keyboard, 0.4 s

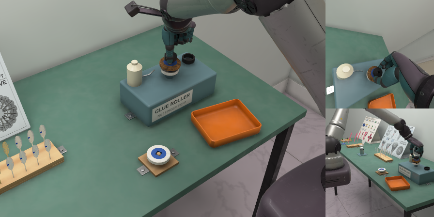R 46 644 936, 0 100 0, 10 0 100, 17, tips 15 25 124, 15 67 126, 6 45 63, -10 42 56, -22 41 51. Camera 791, 3 66 75, 100 -4 0

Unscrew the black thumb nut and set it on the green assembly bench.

> q8 x15
